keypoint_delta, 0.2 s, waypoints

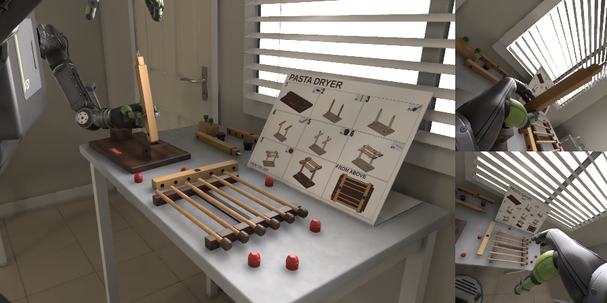R -191 -15 732, 0 100 0, 96 0 27, 96, tips 15 -12 123, 21 106 124, 4 106 125, -13 107 122, -28 104 102. L -230 250 1060, 63 -8 -77, -77 8 -64, 19, tips 15 -31 124, 24 -64 125, 6 -64 125, -10 -43 56, -22 -42 50. Base. Camera 401, 0 33 95, 100 0 0

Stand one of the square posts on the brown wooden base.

R500500500500500500500500500 L503506502511496509488498490t502480493i499510497m500510496r500500500l500500500
